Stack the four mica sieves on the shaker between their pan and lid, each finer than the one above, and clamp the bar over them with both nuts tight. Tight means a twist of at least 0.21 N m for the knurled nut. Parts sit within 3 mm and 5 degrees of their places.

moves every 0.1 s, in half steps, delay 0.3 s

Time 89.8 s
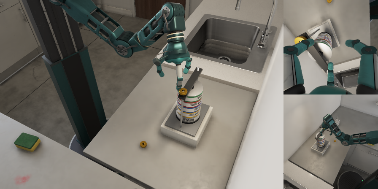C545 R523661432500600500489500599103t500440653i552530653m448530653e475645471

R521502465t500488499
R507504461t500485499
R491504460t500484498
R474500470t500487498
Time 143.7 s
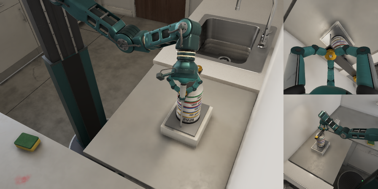C545 R527666412500600500525500597024t500479634i517510634m483510634e478632460

R500494500500532500500
R500494500500522500500
R500496500500520500500i483490487
R500494500500522500500
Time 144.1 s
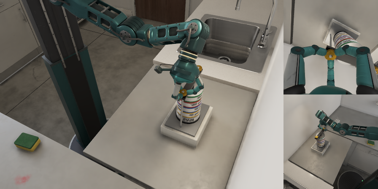C545 R527666412500600500560500580023t500480634i517510634m484509634e482622459

R500496500500522500500t500509494i486492490m513492490
Rt500503498i495497497m505497497
Rt500499500i499500500m500500501
Rt500499500i501500500m499500500
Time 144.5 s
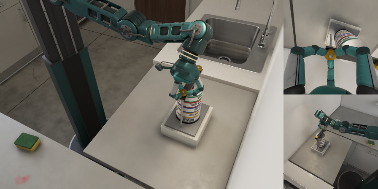C545 R527666412500600500572500570023t500480634i517510634m484509634e483616457

Rt500499499i501501499m499501499
Rt500499499m499501499
R500500500500496500500
R500500502500470500500t500499500
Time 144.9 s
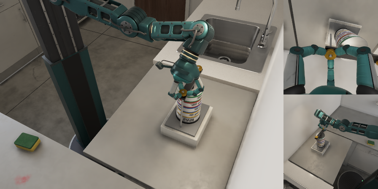C545 R527665412500600500575500566026t500478635i519511635m482510636e484613457

R500500502500440500500
R498502502500420500500
R498500500500410500500t500501500
R498500500500402500500
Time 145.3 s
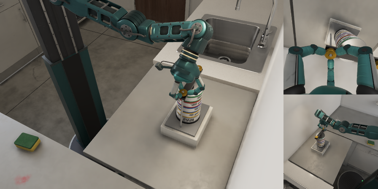C545 R527665412500600500560500580029t500476634i520511634m481511635e482622459

R498500498500400500500
R498502498500416500500t500500502i502501502m502499502
R498500498500456500500
R500500500500498500500m503498502
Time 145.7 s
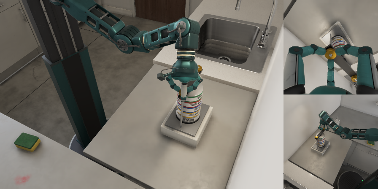C545 R527665412500600500496500600029t500477635i520511634m481511635e476637460

R500502500500534500500t500505498i494496497m506496496
R500502500500554500500t500512493i485491490m514492489
R500500498500560500500t500514491i482489487m517490485
R498498498500560500500t500511493i486492490m514492489
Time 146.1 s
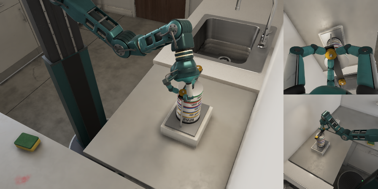C545 R527665412500600500482500598029t500476636i521512636m482510637e474639460

R498498500500562500500t500512493i484491489m516491488
R498496502500554500500t500513492i482490487m517490486
R498496500500540500500i482490486m518490486
R498496500500528500500i482490486
